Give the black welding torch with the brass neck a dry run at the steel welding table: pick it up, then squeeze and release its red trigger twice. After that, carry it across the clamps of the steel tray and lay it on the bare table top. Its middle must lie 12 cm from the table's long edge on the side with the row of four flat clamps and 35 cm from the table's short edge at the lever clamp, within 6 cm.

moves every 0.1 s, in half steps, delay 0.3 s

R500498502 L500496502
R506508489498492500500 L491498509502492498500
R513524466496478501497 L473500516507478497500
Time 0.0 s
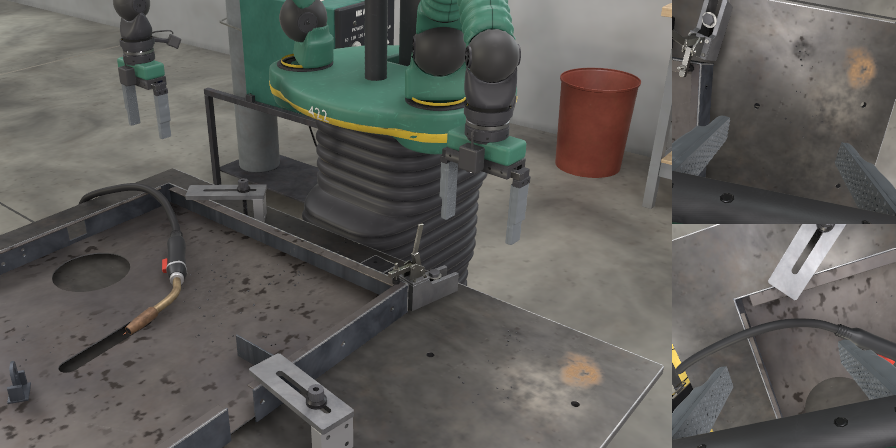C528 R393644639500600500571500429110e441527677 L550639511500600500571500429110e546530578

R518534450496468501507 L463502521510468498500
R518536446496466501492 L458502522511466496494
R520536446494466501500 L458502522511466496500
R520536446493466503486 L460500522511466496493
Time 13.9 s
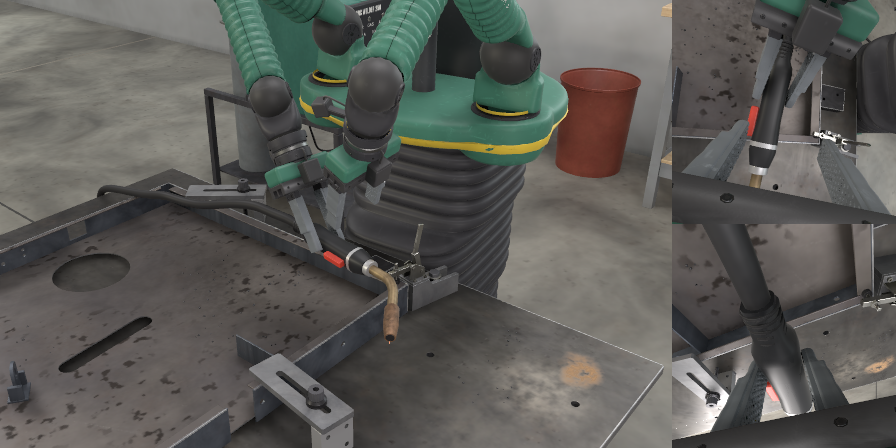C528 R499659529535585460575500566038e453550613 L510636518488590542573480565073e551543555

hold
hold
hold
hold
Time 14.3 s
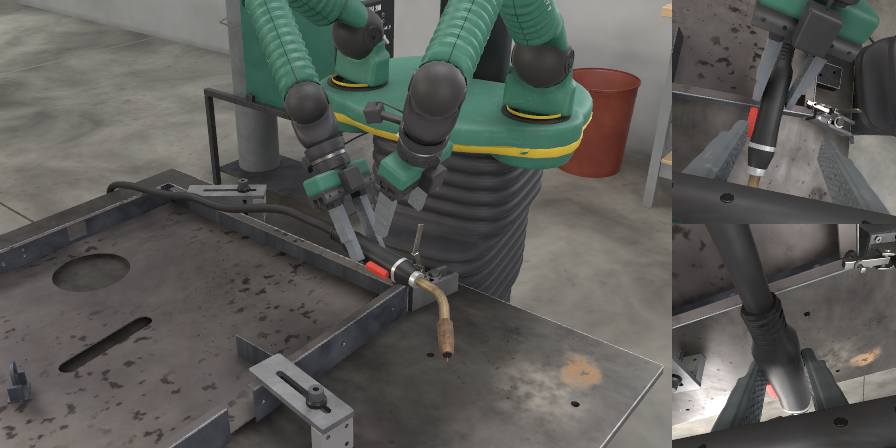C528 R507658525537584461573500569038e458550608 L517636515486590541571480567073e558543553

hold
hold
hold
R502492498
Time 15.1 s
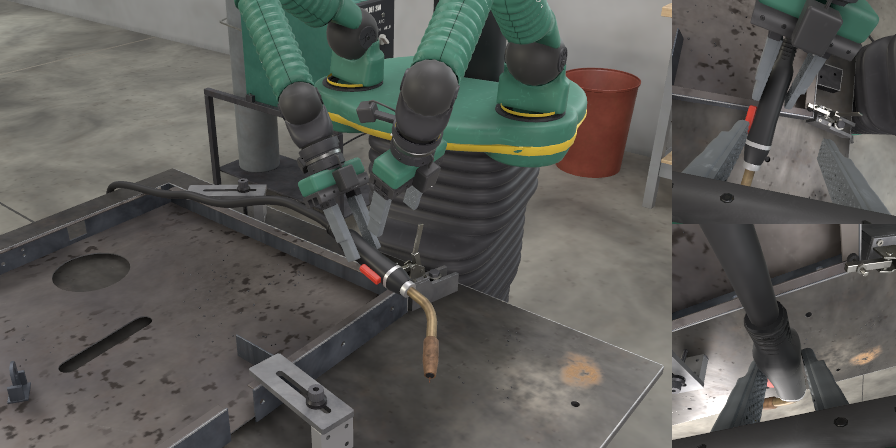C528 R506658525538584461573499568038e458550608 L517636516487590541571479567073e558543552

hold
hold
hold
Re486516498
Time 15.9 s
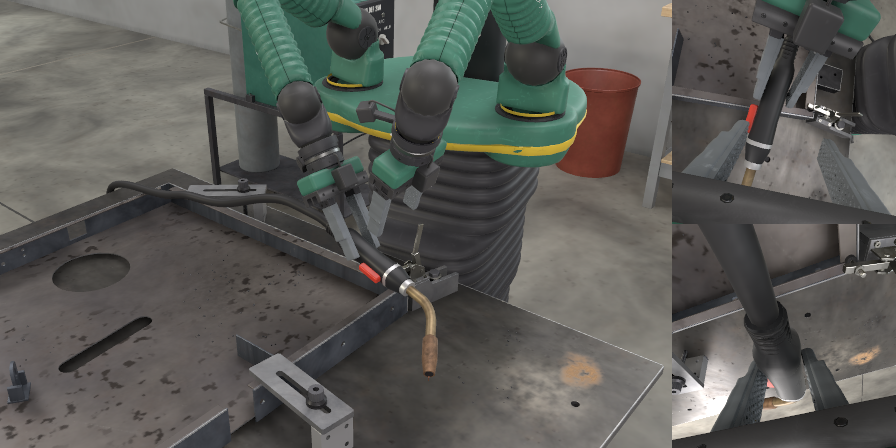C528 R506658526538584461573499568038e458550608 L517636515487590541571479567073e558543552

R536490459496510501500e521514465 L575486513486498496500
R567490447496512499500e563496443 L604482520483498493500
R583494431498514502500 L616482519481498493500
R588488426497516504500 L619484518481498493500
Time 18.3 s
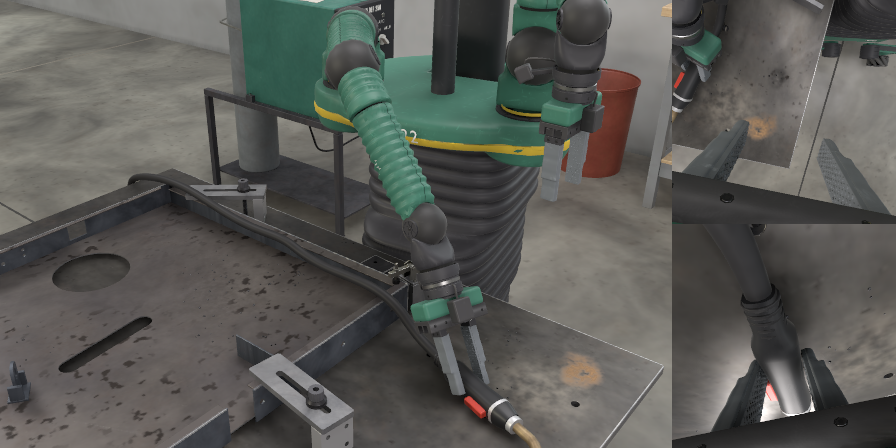C528 R548700488526584452587501549037e503592574 L585631527500600500566500575073e588518591

L500498498
L498498498
hold
hold
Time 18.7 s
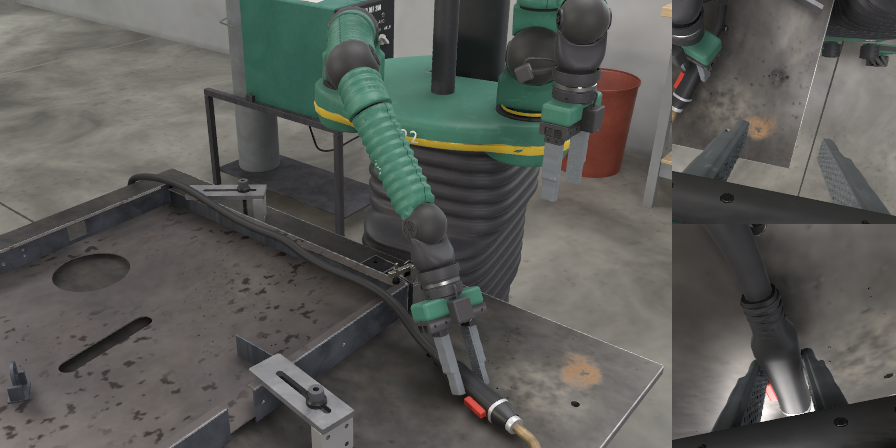C528 R548700488526584452587501549037e503592574 L585631527500600500566500575073e588519591

hold
hold
hold
R507508497500500498535
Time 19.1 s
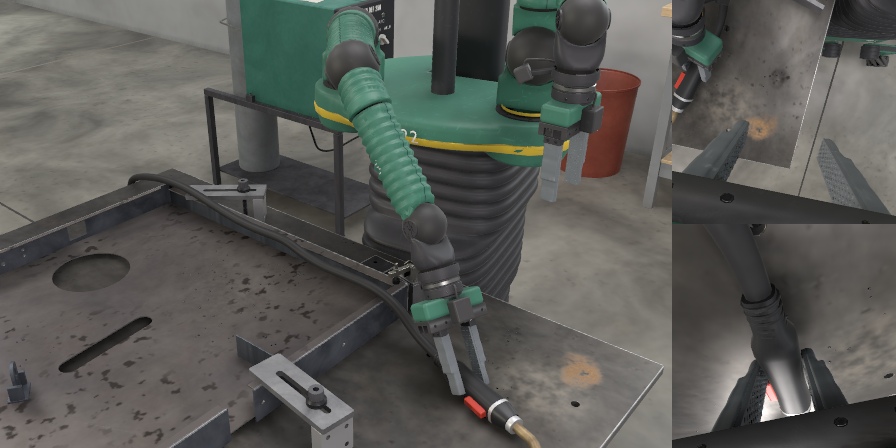C528 R548700488526584452587501549037e503592574 L585631526500600500566500575073e588519591

hold
hold
hold
R495496505
R492478511
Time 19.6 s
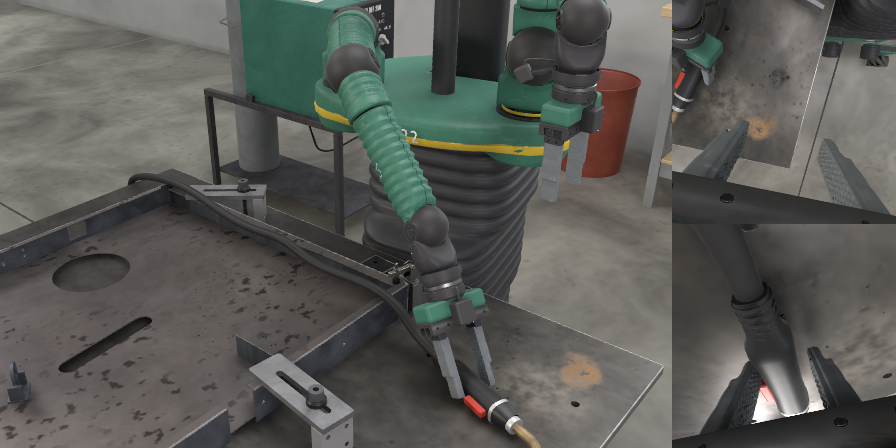C528 R549701487526584453587500549064e503594573 L585631526500600500566500575073e588519591

R489454517
R489434523
R486420526500500500500
R486414528
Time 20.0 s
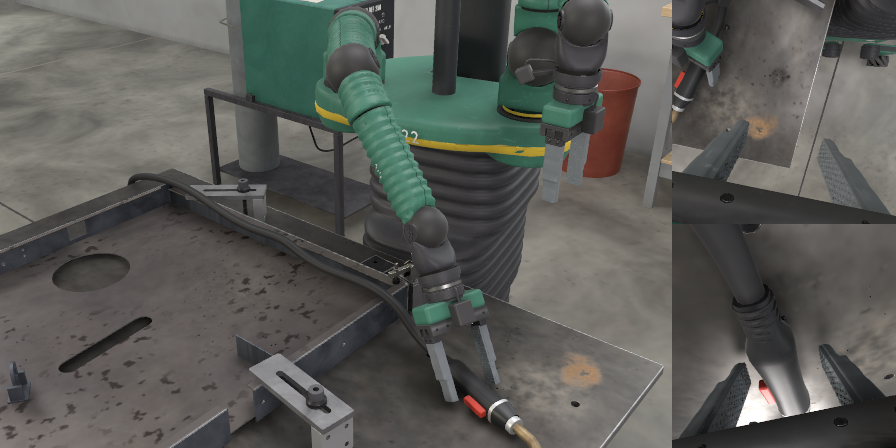C528 R548698488526584453587500549072e502588574 L585631526500600500566500575073e588519591

R486412528e468428524
R488412528
R486412528
R488420527
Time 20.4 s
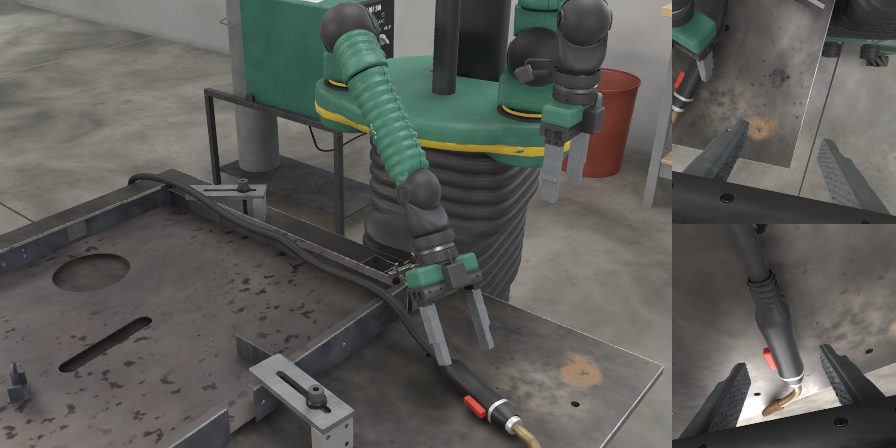C528 R545682493526584452587500549072e498570578 L585631526500600500566500575073e588518591

R489430523
R494454515
hold
L500498502
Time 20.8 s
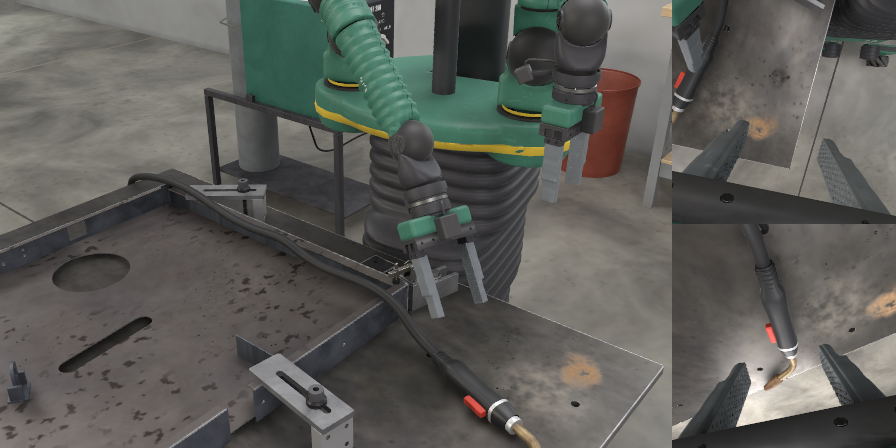C528 R542664498526584452587501549072e493557585 L585631526500600500566500575073e588518591

R500498502
hold
hold
hold
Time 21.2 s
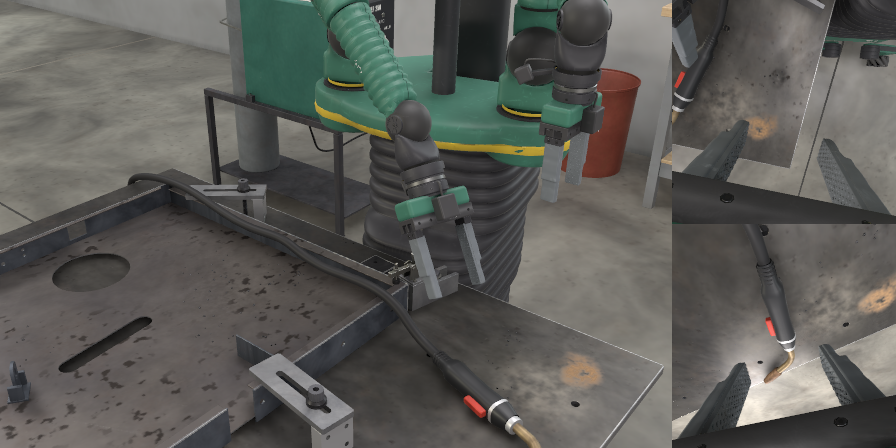C528 R542660499526584452587500549072e492556586 L585631526500600500566500575073e588518591

hold
hold
hold
hold
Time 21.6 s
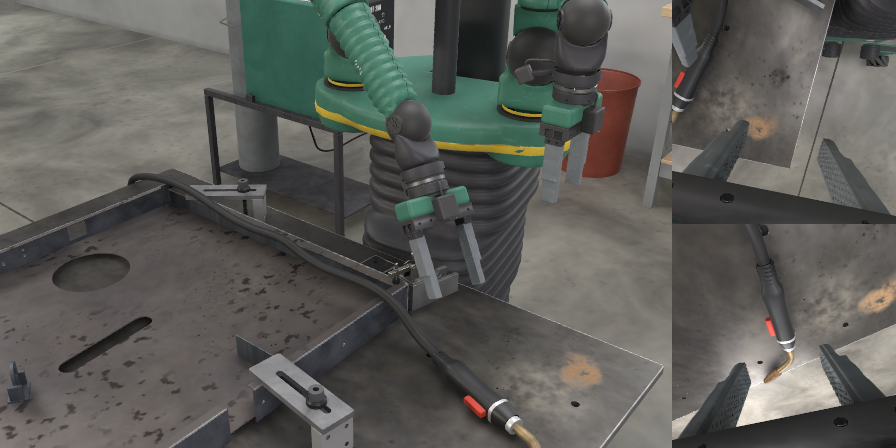C528 R542660499526584453587500549072e492556586 L585631526500600500566500575073e588518591

hold
hold
hold
hold
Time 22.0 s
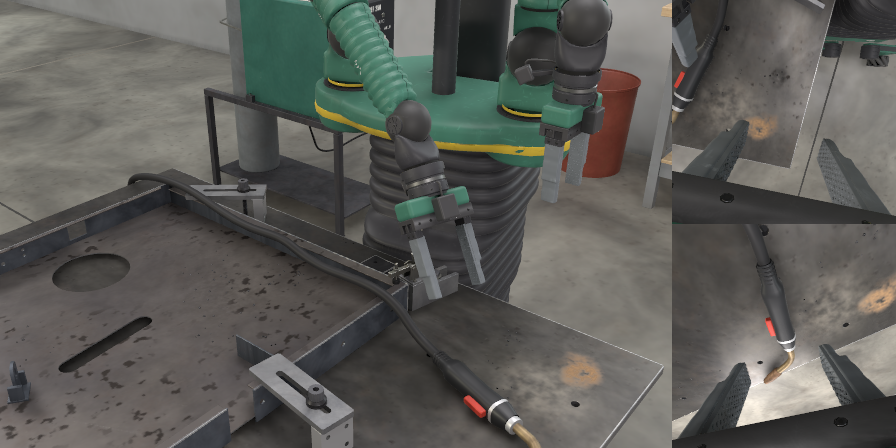C528 R542660499526584453587500549072e492556586 L585631526500600500566500575073e588518591

done
